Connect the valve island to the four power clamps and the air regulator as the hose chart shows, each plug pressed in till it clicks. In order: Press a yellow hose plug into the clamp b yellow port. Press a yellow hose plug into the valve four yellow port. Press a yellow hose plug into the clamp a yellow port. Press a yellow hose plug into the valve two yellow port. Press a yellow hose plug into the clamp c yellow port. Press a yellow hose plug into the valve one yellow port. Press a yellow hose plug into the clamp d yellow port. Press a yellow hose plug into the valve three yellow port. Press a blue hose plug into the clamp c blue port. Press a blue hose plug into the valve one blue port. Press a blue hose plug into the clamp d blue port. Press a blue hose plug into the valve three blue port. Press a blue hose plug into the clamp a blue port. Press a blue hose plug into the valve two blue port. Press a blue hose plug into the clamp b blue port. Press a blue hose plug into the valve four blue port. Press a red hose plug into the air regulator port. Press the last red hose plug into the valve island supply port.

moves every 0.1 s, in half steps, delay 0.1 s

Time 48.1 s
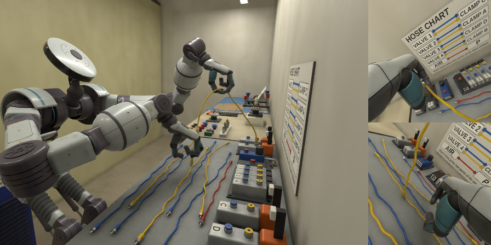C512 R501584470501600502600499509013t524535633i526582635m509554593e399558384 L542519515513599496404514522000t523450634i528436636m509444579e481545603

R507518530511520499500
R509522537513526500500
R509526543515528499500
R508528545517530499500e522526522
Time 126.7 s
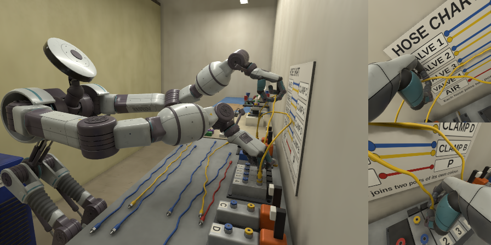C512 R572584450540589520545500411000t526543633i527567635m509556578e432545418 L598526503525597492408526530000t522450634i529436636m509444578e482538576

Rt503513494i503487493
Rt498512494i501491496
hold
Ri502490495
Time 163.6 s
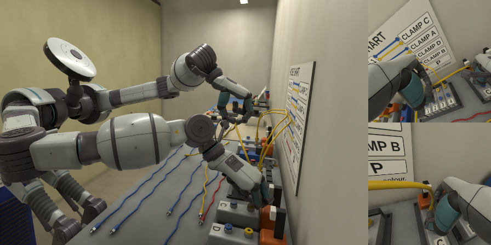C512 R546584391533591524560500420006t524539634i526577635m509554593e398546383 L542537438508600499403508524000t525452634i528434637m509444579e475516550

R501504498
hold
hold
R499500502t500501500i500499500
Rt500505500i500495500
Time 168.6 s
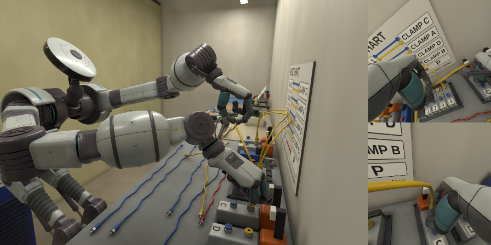C512 R545582391533591524559500420000t523544634i527570636m509555578e398546383 L542536438508600499403508524000t525452634i528434637m509444579e475516550

hold
R500494500503500497500
R498488499504500493500
R496492499504500493500
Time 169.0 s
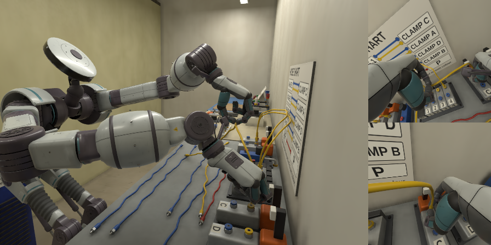C512 R545580391535590526560500420000t524544634i527570636m509555578e397546382 L543537438508600499403508524000t525452634i528434637m509444579e475516551

R498498499504500495500
R500506500
R502510501
R499510502
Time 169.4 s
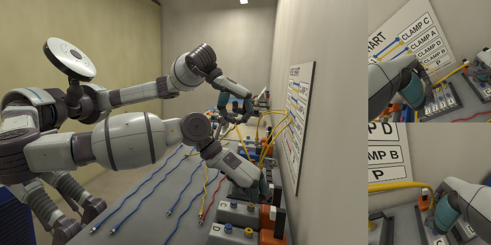C512 R545581391537589527560500420000t524544634i527570636m509555578e396547381 L542536438508600499403508524000t525452634i528434637m509444579e475516551

R499510502e494498498
R500508500
R500504500
R500502500
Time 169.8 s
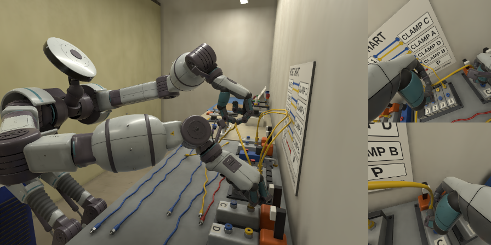C512 R545582391537589527560500420000t525543634i527570636m509555578e395547381 L542536438508600499403508524000t525452634i528434637m509444579e475516550

hold
hold
R500506500
R500510500
R500516500
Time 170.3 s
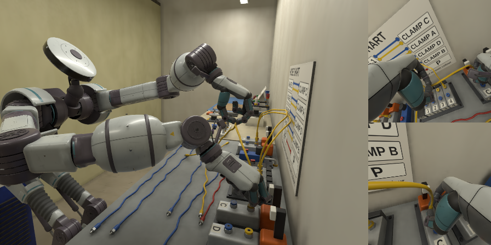C512 R545583391537589527559500420000t525543634i527570636m509555578e395547381 L542536438508600499403508524000t525452634i528434637m509444579e475516550

R501520503
R501524503500500500500
R501526503
R501526503
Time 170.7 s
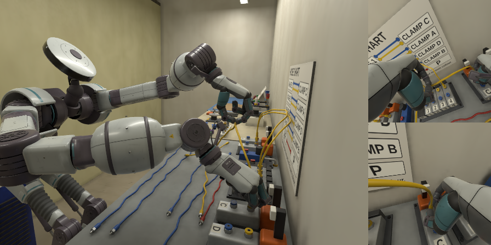C512 R545585391538589527559499420000t526543634i527571635m509555578e395549381 L542536438508600499403508524000t525452634i528434637m509444579e475516550

R501524503
R501522503
Rt501515493
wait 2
R501514503
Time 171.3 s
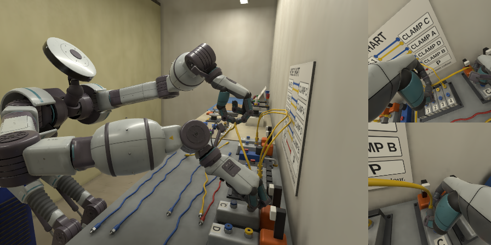C512 R545585391538589527559499420000t526543634i527571635m509555578e395549381 L542536438508600499403508524000t525452634i528434637m509444579e475516550

R501506503
R501500503
R501496503
R501494503
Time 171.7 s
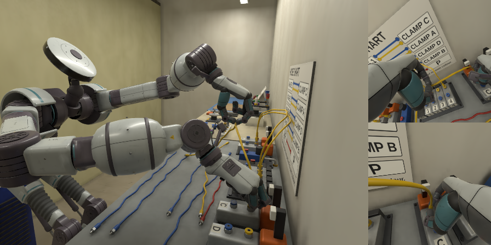C512 R545585391537589527559499420000t525544634i527571636m509555578e395549381 L543537438508600499403508524000t525452634i528434637m509444579e475516550

hold
hold
R503484505t501512494i502488493
R506472508t501504498i501496498e509480503
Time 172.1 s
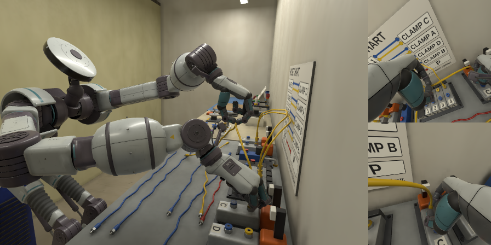C512 R545584391537589527559500420000t524544634i527571636m509555578e395548381 L543537438508600499403508524000t525452634i528434637m509444579e475516550

R511452516t501499500i500500499
R512440521i500501500
R510450520t500497501i499504501m500500502
R511468516t499496500i499506501m500499504
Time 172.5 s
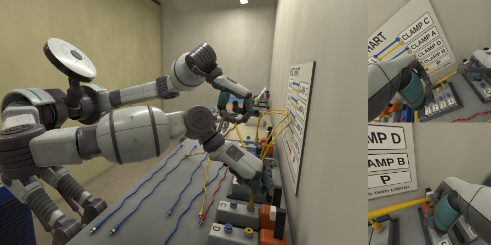C512 R548573395538589527559499419000t525543634i527571636m509555579e399543383 L542536439508600499403508524000t525452634i528434637m509444579e475516550

R509486510t499495500i499506500m500499506
Rm500500507
Rt500498500m500500508
Ri500503500m500500507
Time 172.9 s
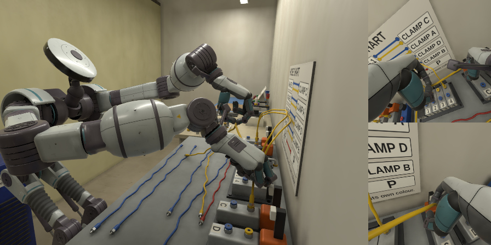C512 R549571396537589527559499420006t524539634i526576635m509555587e400542384 L542536438508600499403508524000t525452634i528434637m509444579e475516550

Rm500500506
Ri500502500
Rt500501499
Rm499500501
Rt500504500i500498501 L500504500t500492495
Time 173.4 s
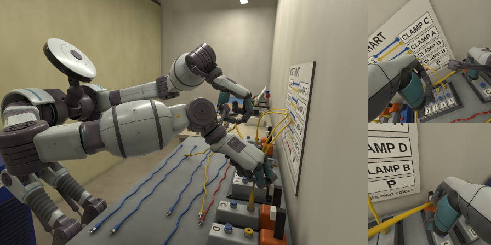C512 R549571396538589527559499420006t525539633i527577635m508554593e400543384 L542536438508600499403508524000t525452634i528434637m509444579e475516550

Rt499505500i500496501 L497510503t500492496i501508495
L496520505e506504515
Rt500504500i501495500e502494501 L493528508e510508520
Ri500495500 L490536511t501493496e511516525
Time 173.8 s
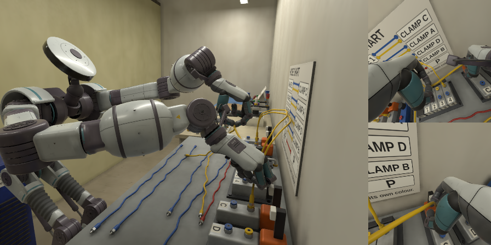C512 R549572396537589527559499420000t524544633i527572636m508554593e400541384 L541541440509600499403509524000t524452634i527434637m509444579e476517553

R497506501t500503500i500494500 L486554516e513532530
Rt500503500i500495500 L486552516e513526532
R497498501t500504500i501495499 L483566520499498502500e513536538
Rt500504500i501495499 L482560521e512532534
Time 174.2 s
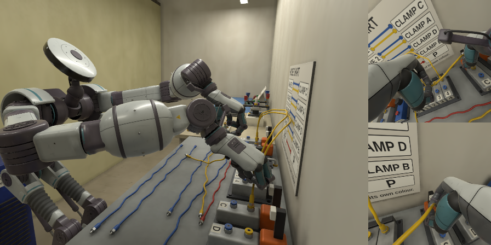C512 R549571396537589527559499420000t524547634i528567636m508554593e400542384 L538552443509600498403509523000t524453634i527434637m509444579e479524560

R497498501t500504500i501495499 L483560520e509532528
R497496501t500505500 L487548515500500500500e507524523
R496496501t500505499 L488542511e505520523
Rt500506499 L493528508
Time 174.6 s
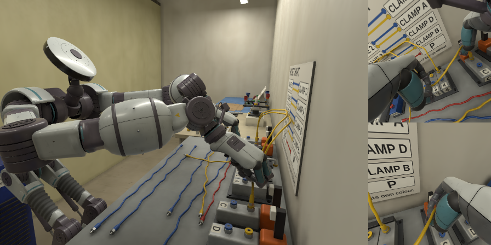C512 R548571396537589527559499420000t524549635i528565637m508554593e399541384 L535563446509600498403509523000t524453634i527434637m509444579e481530566

Rt500502498i500498498 L497510503i502507496
Rt501504497i501496497m501500498
Rt501506496i501493496m501499496
Rt502508496i502492496
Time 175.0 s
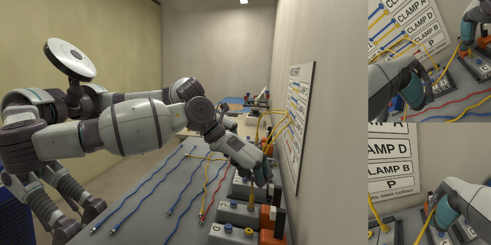C512 R548570396537589527559499420000t523550634i528565636m509554591e399541384 L535564447509600498403509523000t525453634i529434637m509444579e481530567

Ri501493496m500500496
Rm500500496
Rm500500496
Rm500500496
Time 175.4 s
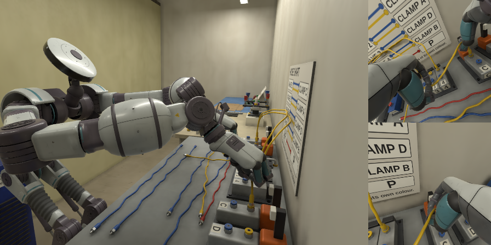C512 R548571396537589527559500420000t524550634i528564636m509554586e399541384 L535565447508600498403509523000t525453634i529434637m509444579e481530567

R499498502m500500496 L499498502
R496488505497498501500m500500496 L502488507t499498498i499502497m500501503
R492478510496496501500m500500496 L503478516t499506499i498492498m500502509
R488464517495494503500m500501497 L495476532500504500500t499512501i497485499m500500510
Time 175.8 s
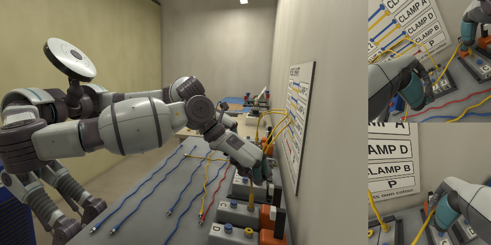C512 R547569397537589526561498420000t523550634i528564636m509554581e399540383 L535562448508600498403509523000t525453633i528433635m509445582e481529568

R483452524492492504500 L486482548499510502500t499514502i498486500m500500511
R481440532490490505500m500502499 L476488564501514503500t500509500i499490500
R478436535487488506500m500501499 L466496575501518504500t500503499i500497500e503504592
R475426538487486506500 L459504583503522505500i500499500e498504605
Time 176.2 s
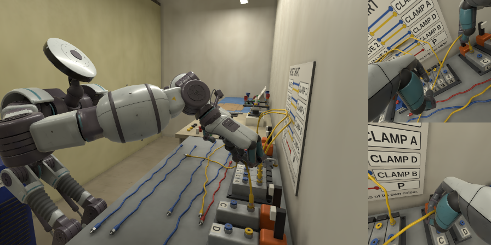C512 R542555404531592521567494426000t523550634i528564636m509556579e398535384 L529560463507600498406507534014t524466634i526418635m509445593e482530584

R468422546485484508500 L453510590503526505500
R463422553483482507500e496450505 L450510593502528507500e496512562
R461428561482480509500e496450505 L451512595502526507500e483522613
R457434566482480509500e497454508 L450512597500528506500e476514614
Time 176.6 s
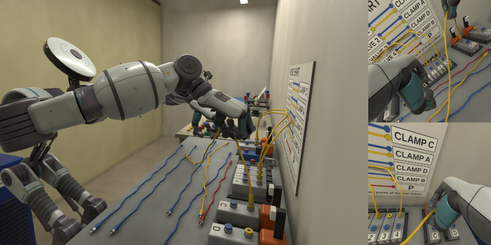C512 R535541414525596514576489436000t523550634i528564636m509556579e397525384 L520561480505600498414505550014t524465633i526418635m509445593e479533607

R454440569482480511500 L450516597502526507500
R454438567482480509500 L451520589502526507500
R454444562482482509500 L455536578502524507500
R460450556484484509500 L469554549502516507500
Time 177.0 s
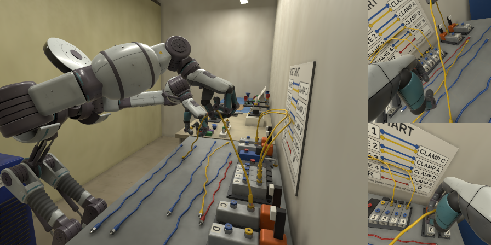C512 R525529428519598504585486449000t523550634i528564636m509556579e397517386 L509567500502600499425502566014t524465633i526418635m509445593e473539630

R466456550487486508500e502462513 L480566521503508505500e489526528
R474466540489488507500e502464513 L491564503
R477472532492490506500 L496554494
R483478524494492504500 L499540496
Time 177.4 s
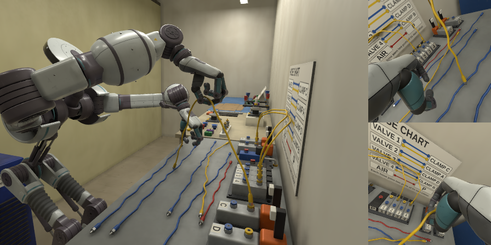C512 R518520437514599496590486459000t523550634i528564636m509556579e398510388 L506581502500600500427500568014t524465633i526418635m509445593e471544633

R488482517495496503500 L499526497
R492490510497498501500 L498512499
hold
hold
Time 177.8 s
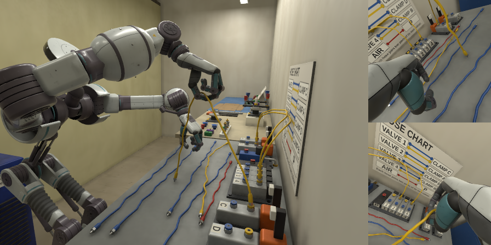C512 R517519439513599495591486461000t523550634i528565636m509556579e398509389 L506584502500600500427500568014t524465633i526418635m509445593e471546633

hold
L500500500
R499498502
hold
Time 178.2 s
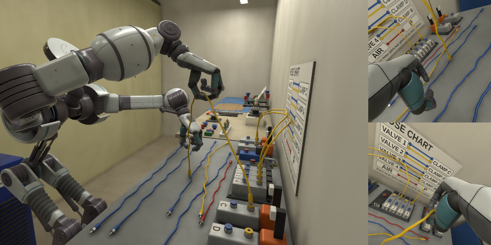C512 R517519439513599495591486461000t523550634i528565636m509556579e398509389 L506584502500600500427500568014t524465633i526418635m509445593e471546633

hold
hold
hold
hold
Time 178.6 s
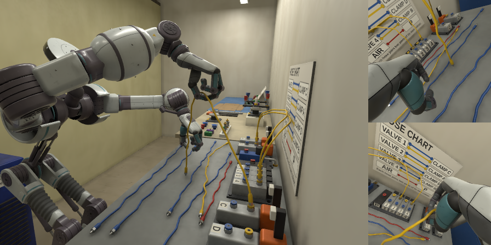C512 R517519439513599495591486461000t523550634i528565636m509556579e398509389 L506584502500600500427500568014t524465633i526418635m509445593e471546633

hold
hold
hold
hold
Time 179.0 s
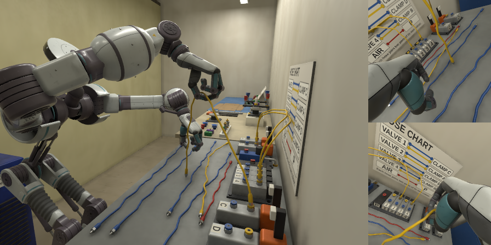C512 R517519439513599495591486461000t523550634i528565636m509556579e398509389 L506584502500600500427500568014t524465633i526418635m509445593e471546633

hold
hold
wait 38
L499504489495496503500
L498510476490490505500
